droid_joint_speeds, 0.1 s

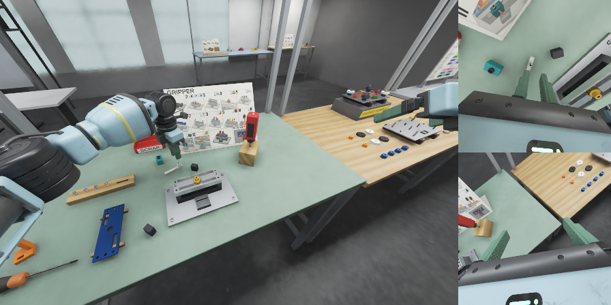R joints 134 79 -81 119 -107 81 -133, 517 -423 315, 71 -10 -70, -15 -99 0, 110. L joints 111 22 -83 55 84 -93 -11, 653 212 90, 0 0 -100, -68 -73 1, 22. Torso joints 421. Base. Head 0 40. Camera 192 0 488, 76 0 -64, 0 -100 0

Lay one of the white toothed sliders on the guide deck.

[0.00, 0.00, 0.00, -0.01, 0.00, -0.01, -0.01, 0.00, -0.11, -0.09, 0.00, -0.23, -0.05, 0.12, -0.34, 0.80, 0.000, 0.000, 0.000, 0.00, 0.00, 0.00]
